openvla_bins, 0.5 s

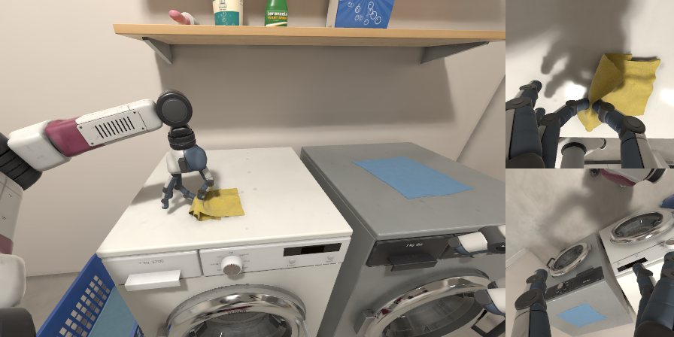R 282 108 135, 5 79 62, -95 -16 28, 126, tips 0 -76 145, 23 103 129, 0 74 147, -23 103 129. L -155 73 525, 6 87 48, 99 -12 9, 1, tips 0 11 144, 23 -78 145, 0 -7 145, -23 -78 145. Camera 1210, 0 -88 -48

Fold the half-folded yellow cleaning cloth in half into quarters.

128 128 128 128 128 128 255 128 128 128 128 128 128 128 128 128 128 128 128 116 138 132 129 128 125 0 128 128 128 128 128 128 128 128 128 128 128 128
